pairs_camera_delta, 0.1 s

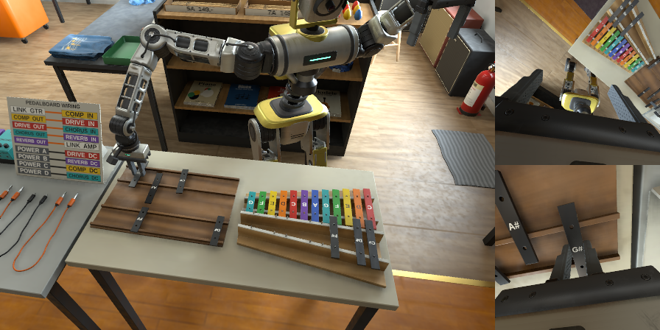R -392 25 1152, 1 71 70, -99 -11 12, 21. L 438 -304 754, 0 71 70, -94 24 -24, 110. Base. Camera 852, 0 -71 -70

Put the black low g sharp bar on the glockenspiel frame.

R: position x=-1 y=-3 z=-3 rotation rx=+0.0 ry=+0.0 rz=+0.0 grip=-21 | base forward=+0 left=+0 turn_left=+0.0
